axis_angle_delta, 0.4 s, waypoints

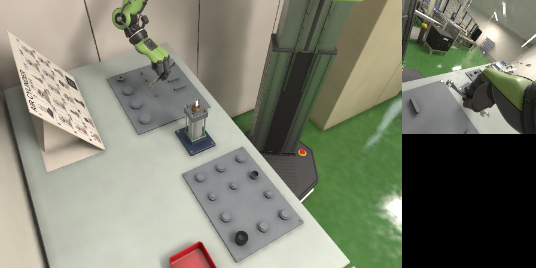R 191 -554 141, 14 14 -98, 53 83 19, 0, tips 16 41 124, 23 51 126, 7 52 125, -10 42 58. Base. Camera 1063 -399 881, -64 -1 -77, -5 100 3

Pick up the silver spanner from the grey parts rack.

position: 0.1 -0.1 -7.0; thumb: 0.1 0.7 -0.2; index: -0.1 -0.5 -0.2; middle: 0.0 -0.3 -0.1; ring: 0.0 -0.1 0.0
base: 0.0 0.0 0.0
